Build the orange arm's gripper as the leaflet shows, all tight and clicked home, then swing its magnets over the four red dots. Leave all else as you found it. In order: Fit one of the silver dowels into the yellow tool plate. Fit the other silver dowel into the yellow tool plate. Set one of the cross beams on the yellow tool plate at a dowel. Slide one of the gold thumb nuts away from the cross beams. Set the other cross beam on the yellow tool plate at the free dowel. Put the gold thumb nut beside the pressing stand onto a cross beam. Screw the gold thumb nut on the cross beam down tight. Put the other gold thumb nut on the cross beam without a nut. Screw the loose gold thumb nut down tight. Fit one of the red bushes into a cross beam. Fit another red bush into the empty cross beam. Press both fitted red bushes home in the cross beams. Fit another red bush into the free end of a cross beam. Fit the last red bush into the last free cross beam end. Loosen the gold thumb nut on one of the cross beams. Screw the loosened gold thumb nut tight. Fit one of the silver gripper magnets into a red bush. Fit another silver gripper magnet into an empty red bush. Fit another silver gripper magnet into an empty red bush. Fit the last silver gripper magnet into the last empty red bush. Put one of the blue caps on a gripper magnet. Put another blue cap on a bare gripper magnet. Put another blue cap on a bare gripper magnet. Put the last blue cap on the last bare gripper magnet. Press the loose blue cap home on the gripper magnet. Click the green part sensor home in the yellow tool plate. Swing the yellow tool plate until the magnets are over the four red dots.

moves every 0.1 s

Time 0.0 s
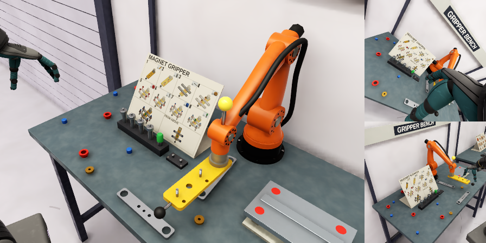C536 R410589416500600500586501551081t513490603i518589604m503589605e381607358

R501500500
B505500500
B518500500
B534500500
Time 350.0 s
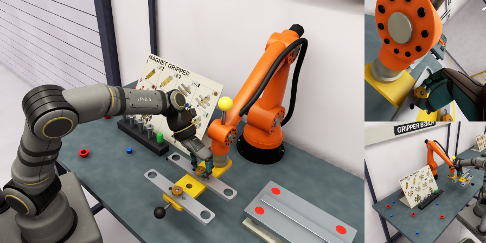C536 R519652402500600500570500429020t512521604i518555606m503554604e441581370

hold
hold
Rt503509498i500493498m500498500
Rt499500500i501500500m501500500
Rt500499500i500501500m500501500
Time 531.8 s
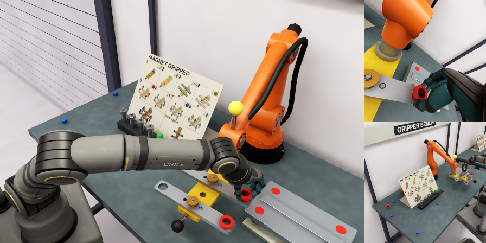C536 R548651380499600498590502543025t513520604i518558605m503557604e451591350

Rt502509498i500494499m500498500
Rt501508498i500494499m500498500
hold
Rt500507499
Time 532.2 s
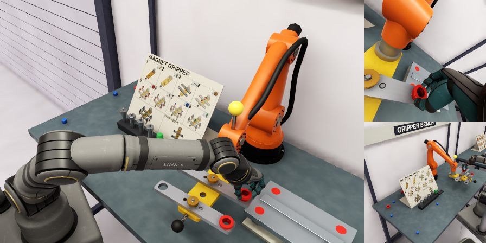C536 R548651380499600498590502543023t513521604i518558605m503556604e451591350

Ri499493499m501498500
Rm501498500
Rt500508498i499492498
Rt501509498m500497499
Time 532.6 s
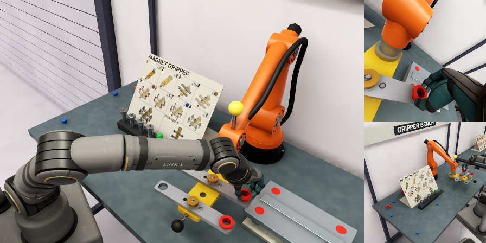C536 R548651380499600498590502543023t512521604i518557606m503555605e451591350

hold
R500501501
Ri499492498
Rm501498500
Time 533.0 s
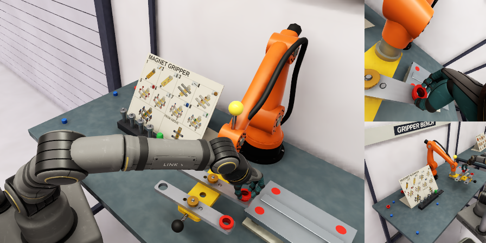C536 R547651380499600498590502543021t513521604i518557605m503554604e451591350

R500500502
hold
hold
hold
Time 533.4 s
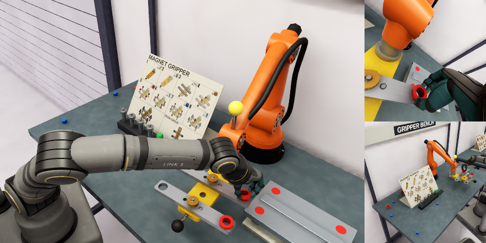C536 R547651380499600498590502543022t513521604i518557605m503554604e451591350

hold
hold
hold
Rt501507499i499494499m501500500
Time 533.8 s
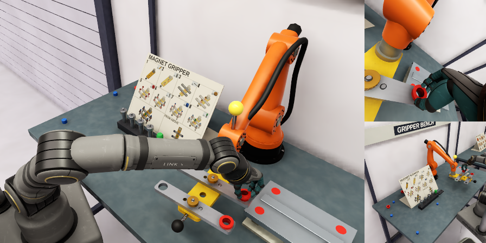C536 R547651380499600498590502543022t513521604i518557605m503554604e451591350

Rt501500500i500501500m500506501
Rt500492501i500508500m500512501
Rt500489500i500511499m500513500
hold
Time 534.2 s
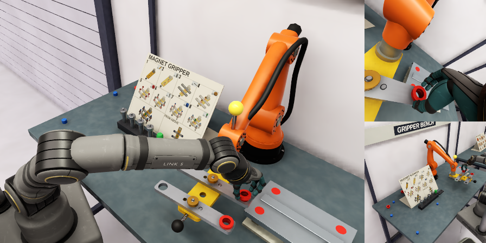C536 R547651380499600498590502543039t513513605i518565605m503566605e451591350

Rm500505500
hold
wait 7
R500497500
R500495500
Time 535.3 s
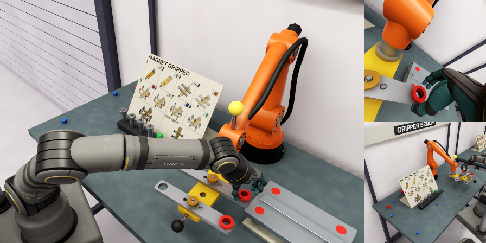C536 R547651380499600498590502543046t513510604i518569605m503569605e451591350

R500493500
R500494500
R500493500501500500500
R500493500
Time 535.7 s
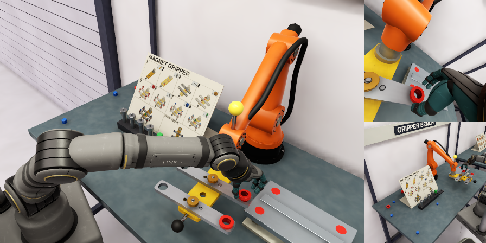C536 R547649380499600499590502543046t513510604i518569605m503569605e450591350

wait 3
R500500500
hold
hold
Rt500507500i500494500m500494500
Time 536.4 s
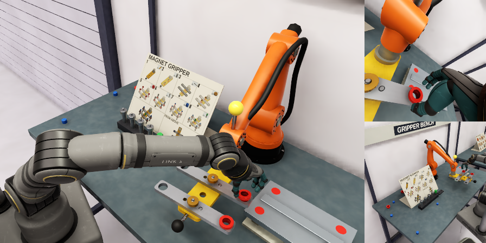C536 R547648380499600499590501543046t513510604i518569605m503569605e450591350

Rt500512500i500489500m500489500
Rt500512500i500488500m500488500
Rt500511500i500489500m500488500
Rt500509500m500494500
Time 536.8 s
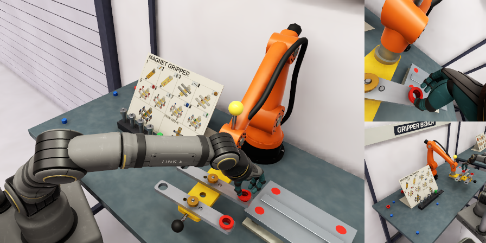C536 R547648380499600499590501543023t513521604i518557605m503557606e450591350

Rt500503500m500494500
Rt500502500i500497500
Rt500501499m500498499
Rt501510497i499493498m500496498
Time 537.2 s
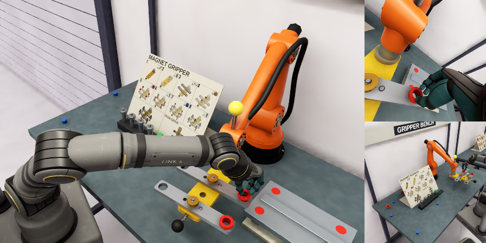C536 R547648380499600499590501543013t513526604i518552605m503551605e450591350

Rt500501500i499500500m500499500
Rt500508498i499496499m500497499
Rt501512495i500492497m500496498
Rt499499500i500501500m500501500
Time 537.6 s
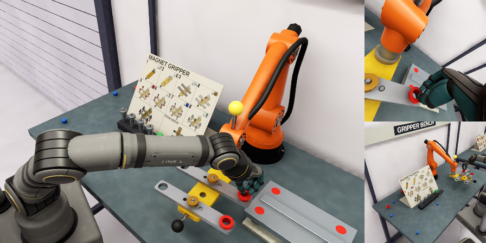C536 R547648380499600499590501543005t513532603i517549604m503549604e450591350

Rt499493502i501504501m500503501
Ri500505502
hold
Rt500498501
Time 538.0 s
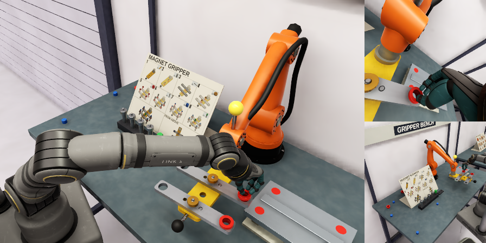C536 R547648380499600499590501543011t512527604i518551605m503551605e450591350

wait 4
R500501500
hold
R500502500
R500502500
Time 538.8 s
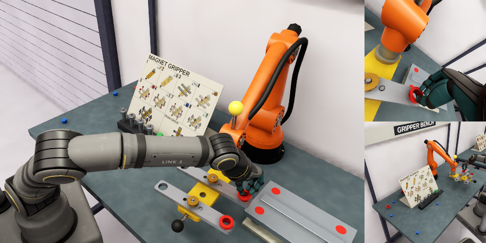C536 R547648380499600499590501543011t513527604i518551605m503551605e450591350

R500503500
R500504500
hold
R500503500
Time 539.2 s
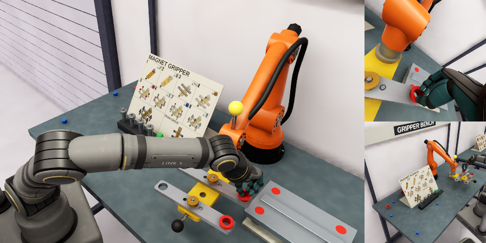C536 R547649380499600499590501543011t513527604i518551605m503551605e450591349

hold
hold
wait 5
R500501501
R500502501
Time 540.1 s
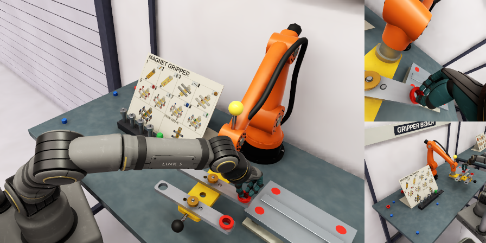C536 R547650380499600499590501543011t513527604i518551605m503551605e450591349

R500503501
R500504501
R500504501
R500505501
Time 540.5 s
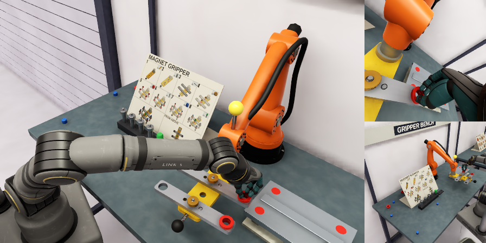C536 R547651380499600499590501543011t513527604i518551605m503551605e450591349

hold
R500505500
hold
R501506499
hold
hold
Rm500501501
R500506500
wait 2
R500503500
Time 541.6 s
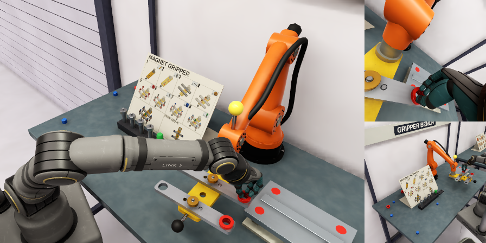C536 R547651380500600500590501543011t512527604i518551605m503551605e451591349

R500500500
R500497499
R499495499
hold
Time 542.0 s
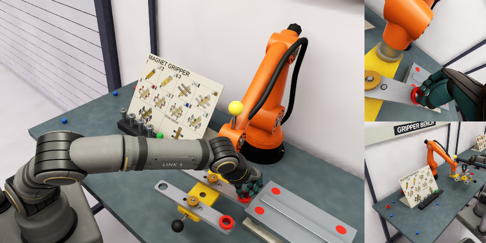C536 R547650380499600499590501543011t512527604i518551605m503552606e450591349

hold
hold
hold
Rt500497500i500503500m500503500
Rt500492500i500509500m500508500
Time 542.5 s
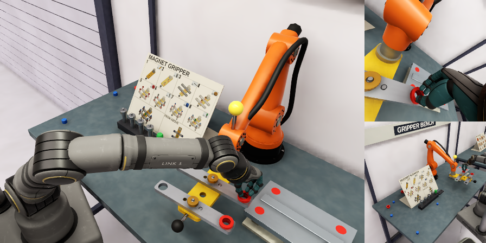C536 R547650380499600499590501543014t512526604i518552605m503553606e450591349

Rt500486500i500514500m500513500
Rt500484500i500516500m500515500
hold
hold
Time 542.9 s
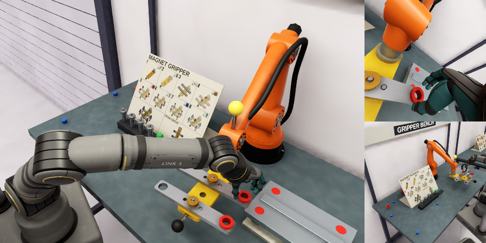C536 R547650380499600499590501543043t512512605i518567605m503567606e450591349

hold
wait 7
R501501501
R502502501
R502504501
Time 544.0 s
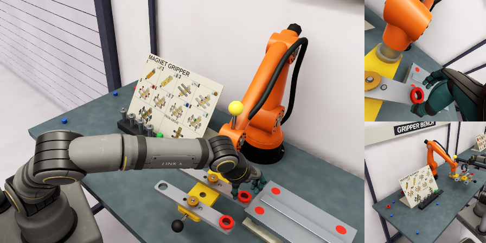C536 R547650380499600499590501543048t512509604i518569605m503569606e450591349

R501505500
R500506500
R500506499
R500505500
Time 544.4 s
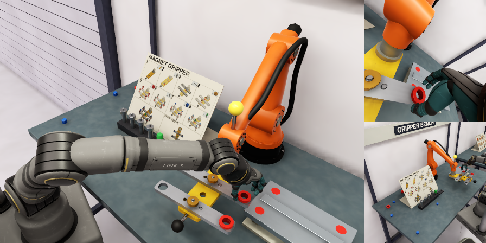C536 R547651380499600499590501543048t512509604i518569605m503569606e451591349

hold
hold
hold
hold
R500501501t500506500i500495500m500495500
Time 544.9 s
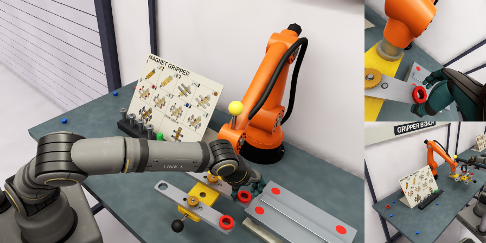C536 R547653380499600499590501543048t512509604i518569605m503569606e451592349

R501502501
Ri500495500m500494500
Rt500504500i500495500m500496500
R500501500i500498500m500498499
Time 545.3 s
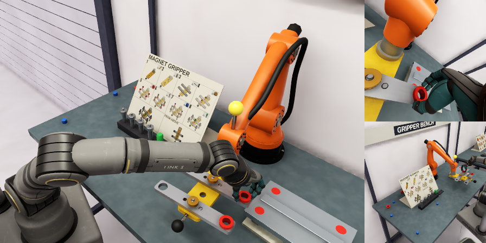C536 R547653380499600499590501543035t512515605i518563605m503563606e451592349

Rt500501500m500499500
Rt500502500i500499500m500498500
Rt501506499i500496499m500497499
Rt501508499i500495499m500495499
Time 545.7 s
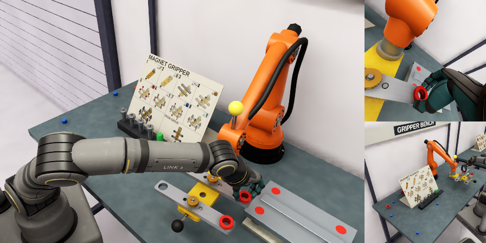C536 R547653380499600499590501543032t513517604i517561605m503563605e451592349

Rt500501500i500500501m500499500
Ri500501501
hold
R501500501t500499500
Rm500502500
R500499501
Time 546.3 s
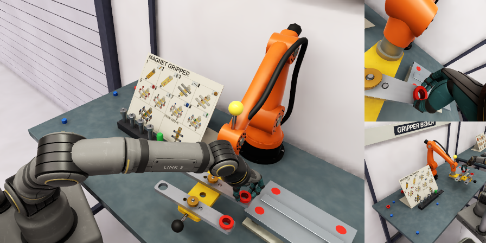C536 R547653380499600499590501543031t512517604i518561606m503560605e451592349

hold
Rm501502501
R500498501m500500501
hold
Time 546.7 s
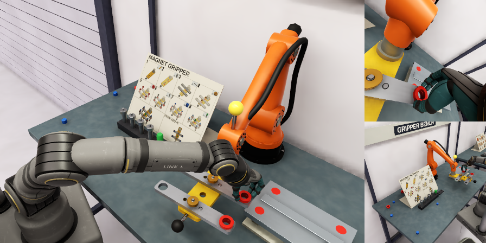C536 R547653381499600499590501543033t512516604i518562606m504563606e451592349

Rm500499500
hold
hold
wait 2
R500499500
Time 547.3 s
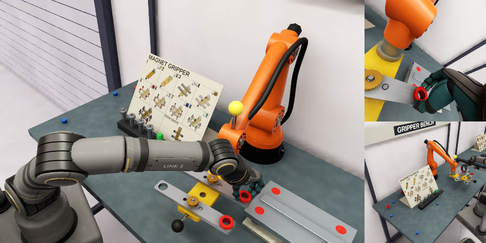C536 R547653381499600499590501543033t512516604i518562606m504562606e451592349

hold
R500498500
hold
R501498500
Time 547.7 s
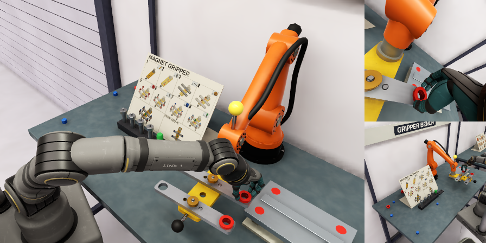C536 R547652381499600499590501543033t512516604i518562606m504562606e451591349

hold
hold
R500500501
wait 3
Rt500498500i500503500m500503500
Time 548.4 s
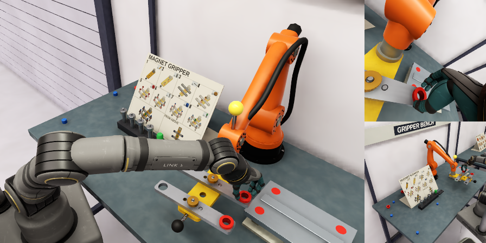C536 R547652381499600499590501543033t512516604i518562606m504562606e451591349

Rt500496500i500505500m500505500
hold
hold
hold
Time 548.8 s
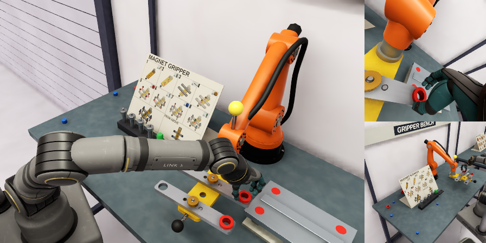C536 R547652381499600499590501543041t512513604i518566606m504566606e451591349

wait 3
R500500500500498500500
R500501500500496500500
R501502500500492500500
R501502500500490500500
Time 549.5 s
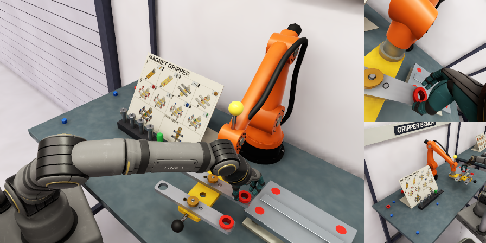C536 R547652381499600499588501547041t512513604i518566606m504567606e451592348

R501502499500490500500
R500501499500491500500
R499501499500493500500
R500501500500495500500
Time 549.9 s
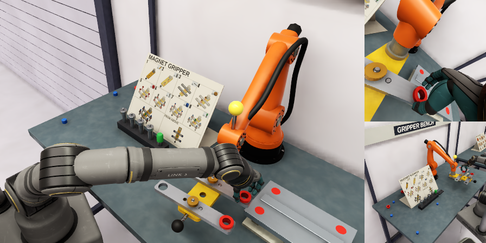C536 R547653380499600499582501557041t512513604i518566606m504567606e453595345

hold
hold
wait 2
Rt501506500i500495500m500494500
R500500500
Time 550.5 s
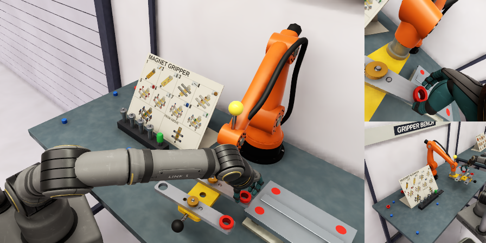C536 R547653380499600499582501558040t512513604i518566606m504566606e453596345

Ri500494500
Rt500505499i500497499m500499499
Rt500508499i500495499m500498499
Rm500497499
